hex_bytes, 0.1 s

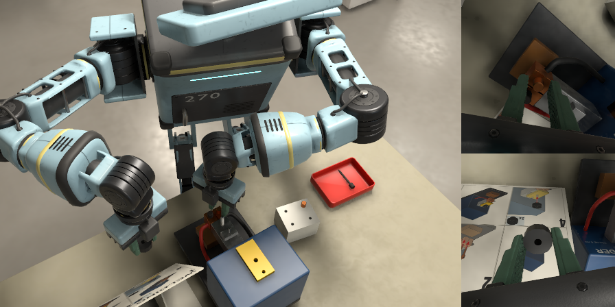R -159 840 429, -1 100 0, 67 1 74, 33. L -10 946 576, 0 100 0, 83 0 -55, 26. Base. Camera 1091, 1 79 62, 100 -2 0

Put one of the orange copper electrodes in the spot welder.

800800800800800800C8E7B87E17EB800800800C46800800800
